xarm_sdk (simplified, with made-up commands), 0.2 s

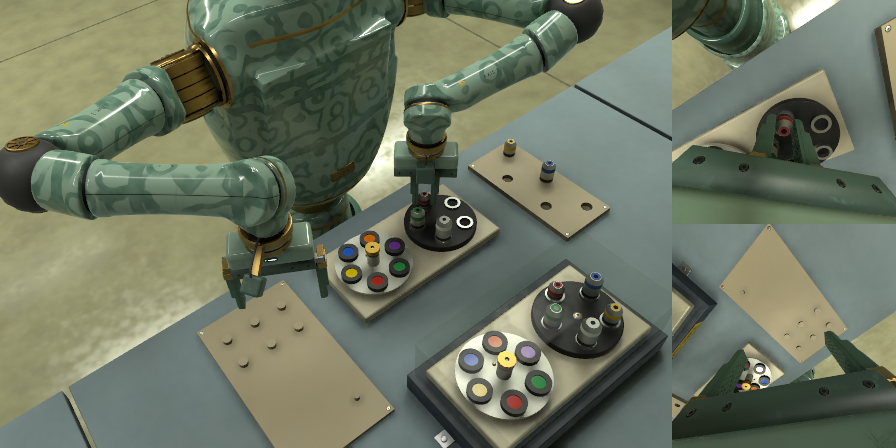R 431 -299 1042, 0 0 -100, -49 -87 0, 108. L 321 70 909, 0 0 -100, 67 74 0, 23. Camera 936 -494 1764, -58 34 -74, 58 81 -8
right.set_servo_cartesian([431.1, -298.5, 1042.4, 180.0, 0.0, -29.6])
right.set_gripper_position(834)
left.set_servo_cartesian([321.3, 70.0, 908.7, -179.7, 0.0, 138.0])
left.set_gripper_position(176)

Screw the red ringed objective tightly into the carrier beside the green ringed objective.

right.set_servo_cartesian([431.0, -298.6, 1042.4, 180.0, 0.0, -29.6])
left.set_servo_cartesian([321.7, 69.9, 909.4, -180.1, 0.3, 118.5])
left.set_gripper_position(130)
